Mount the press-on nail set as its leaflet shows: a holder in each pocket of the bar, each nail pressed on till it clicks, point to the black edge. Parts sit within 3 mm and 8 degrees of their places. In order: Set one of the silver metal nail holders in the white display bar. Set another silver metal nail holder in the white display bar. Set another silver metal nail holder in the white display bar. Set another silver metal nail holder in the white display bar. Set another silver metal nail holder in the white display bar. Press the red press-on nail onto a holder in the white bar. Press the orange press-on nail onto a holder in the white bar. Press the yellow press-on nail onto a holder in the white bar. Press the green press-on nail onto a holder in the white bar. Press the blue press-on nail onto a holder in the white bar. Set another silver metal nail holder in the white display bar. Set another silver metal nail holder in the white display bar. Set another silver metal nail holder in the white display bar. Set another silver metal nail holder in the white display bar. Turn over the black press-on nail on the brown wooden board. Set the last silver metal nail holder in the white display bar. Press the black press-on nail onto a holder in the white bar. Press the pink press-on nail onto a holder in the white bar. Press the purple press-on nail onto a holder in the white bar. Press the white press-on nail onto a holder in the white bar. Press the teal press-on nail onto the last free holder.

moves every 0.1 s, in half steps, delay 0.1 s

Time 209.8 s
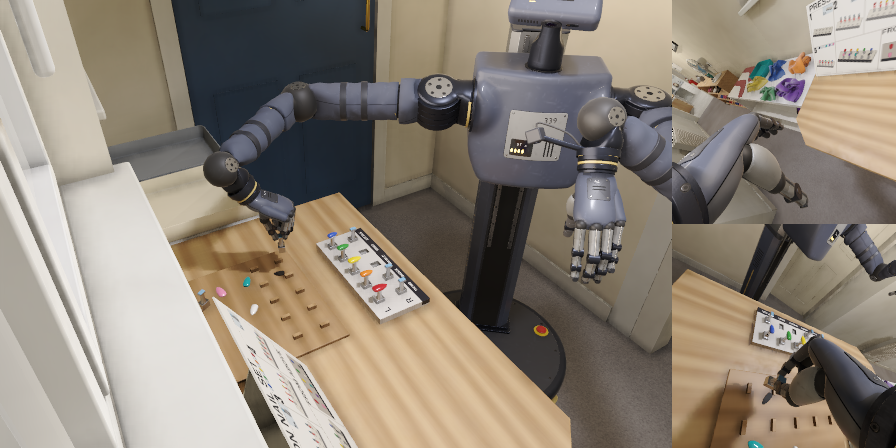C537 R469691500501600503600499506000t515537624i516557626m506545563r490542556l478542551e478637564 L600650430500600500518500598096t515512623i521394624m504394625r487393622l472396602e673645451

R561482510514548498500e505482552
R562488512514552498500e510484552
R563494509515554500500
R564498511516552502500
R566502510517550504500
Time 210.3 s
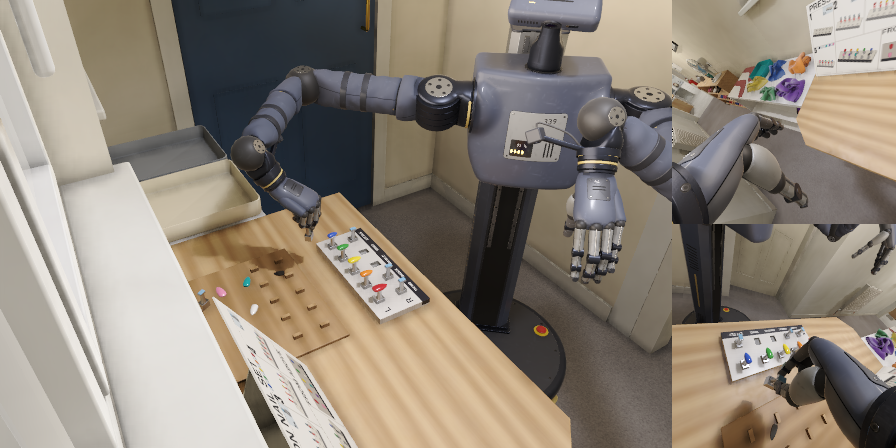C537 R486687504505599516592502460000t515537624i516557626m506545563r490543556l478542551e481632578 L600650430500600500518500598096t515512623i521394624m504394625r487393622l472396602e673645451

R565504509518552505500
R565506509518552507500
R563510509517550508500
R561514510517546508500e511486526
R561520510515542509500
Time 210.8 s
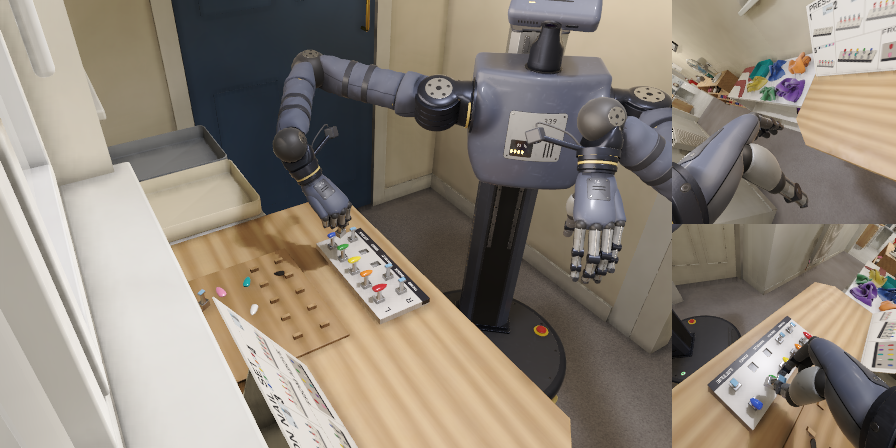C537 R504689507510595529563517424000t515537624i516557626m506545563r490543556l478542551e485626587 L600650430500600500518500598096t515512623i521394624m504394625r487393622l472396602e673645451

R552528508512532508500
R537534505508518503500
R523538503503508501500
R510540502
R503530501
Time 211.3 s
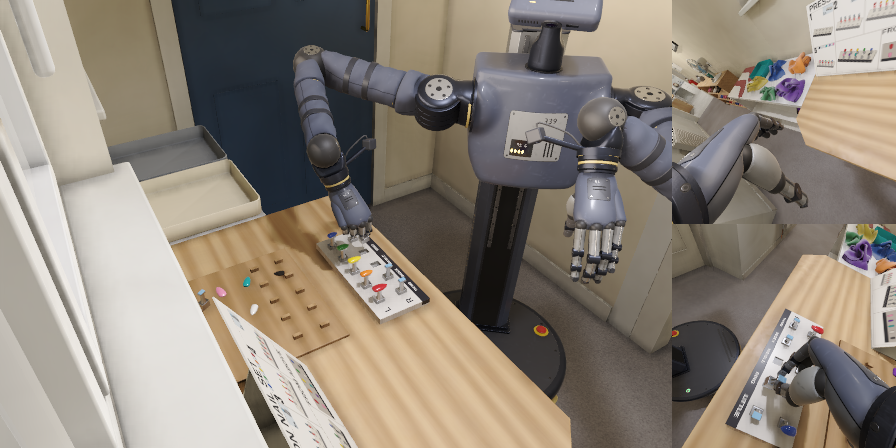C537 R515698508512593535545526415000t515537624i516557626m506545563r490543556l478542551e484625586 L600650430500600500518500598096t515512623i521394624m504394625r487393622l472396602e673645451

R500514500
hold
hold
R501506497507500506500t503511497
R500514496511500510500
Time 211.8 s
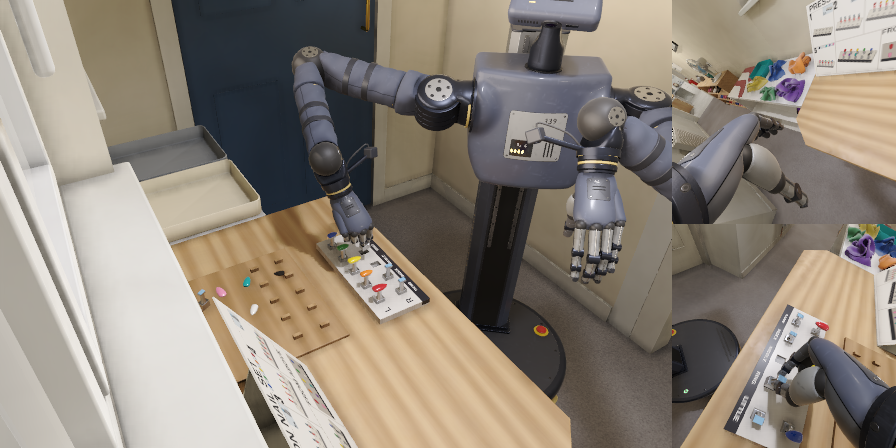C537 R515701508511593535545527415000t515537624i516557626m506545563r490543556l478542551e483626584 L600650430500600500518500598096t515512623i521394624m504394625r487393622l472396602e673645451

R500514496508500508500
R499508498
R496502500
R495500498
R499500498494500501500t500511496
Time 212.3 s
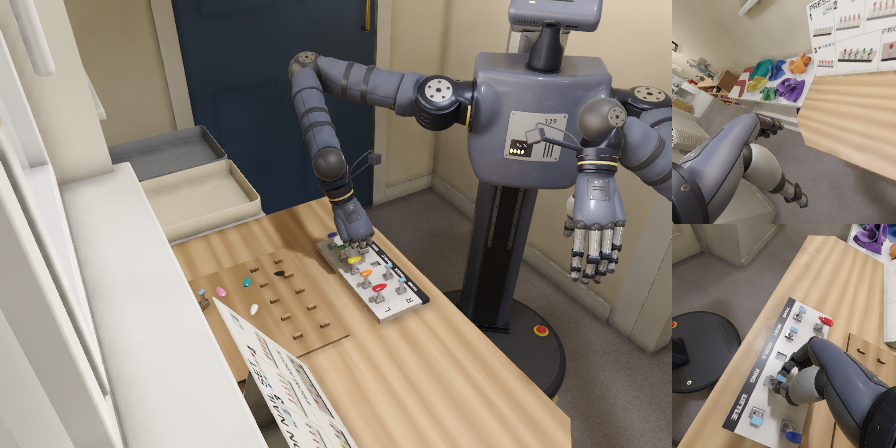C537 R514704508507592540544533416000t517537624i516557626m506545563r490543556l478542551e482627581 L600650430500600500518500598096t515512623i521394624m504394625r487393622l472396602e673645451

R504500500486500502500
R505498511472500506500
R506498519460500509500
R507500525458502508500e546466574
R506504524461500506500e544476570
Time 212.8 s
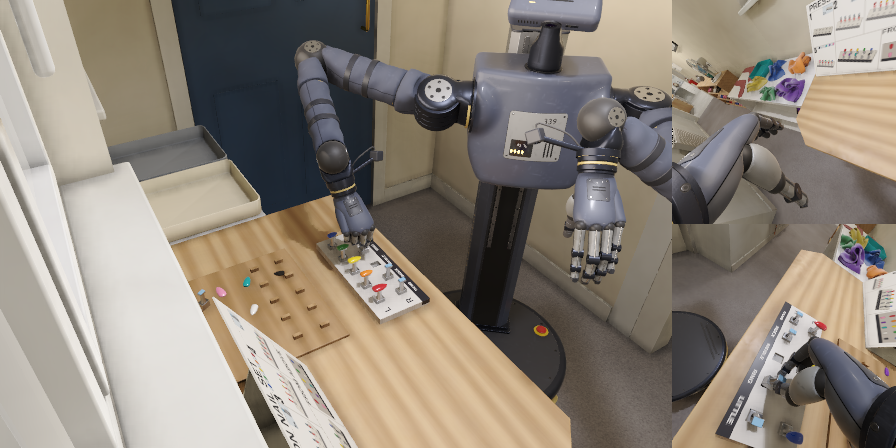C537 R515704509502599517542514411000t516537624i516557626m506545563r490543556l478542551e490620594 L600650430500600500518500598096t515512623i521394624m504394625r487393622l472396602e673645451

R505508515476500504500
R502508510489500500500
hold
R500502500
hold
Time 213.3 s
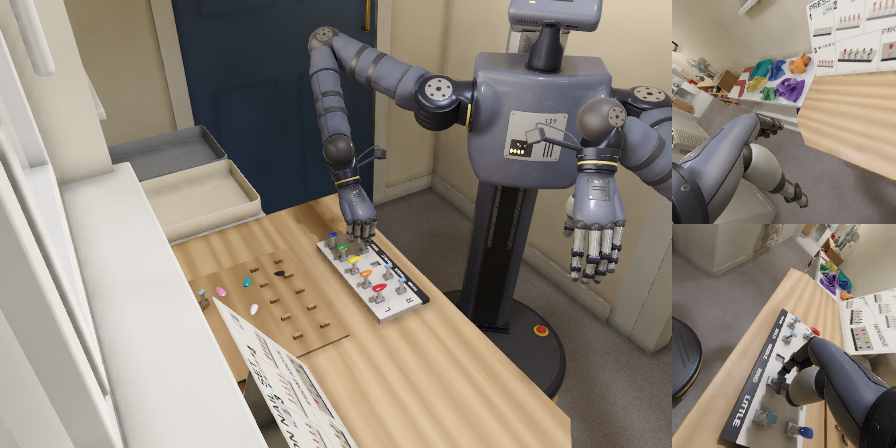C537 R515705512500600501542501409000t516537624i516557626m506545563r490543556l478542551e494618600 L600650430500600500518500598096t515512623i521394624m504394625r487393622l472396602e673645451

hold
Rt501508498i501491497
R501502502t500503499i500497499
Rt500499500i500501500
R500498500t500498500i500502500
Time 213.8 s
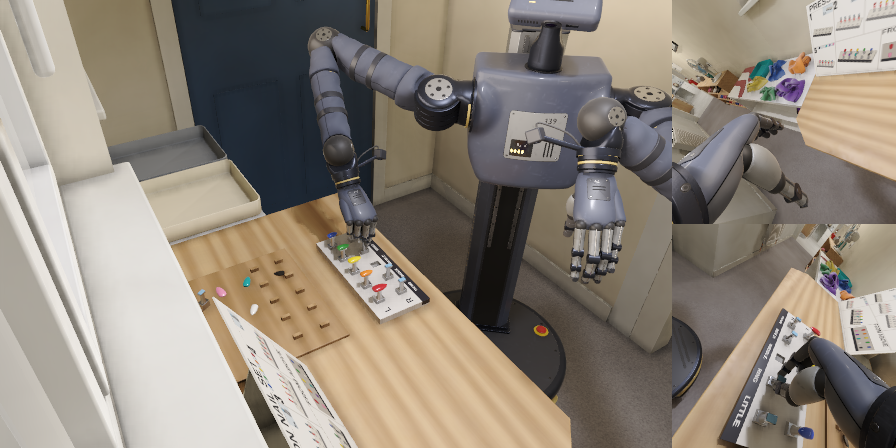C537 R515706512500600501542501409000t516536624i516557626m506545563r490543556l478542551e494618600 L600650430500600500518500598096t515512623i521394624m504394625r487393622l472396602e673645451

R498496501t500497500i500503500
R498494501t501496500i500504500
R497482499t500493500i499508500m500499505r500498504l500499504
R494468496i499506500m500499504l500499503
R487464495500504500500m500499507r500498507l501498505
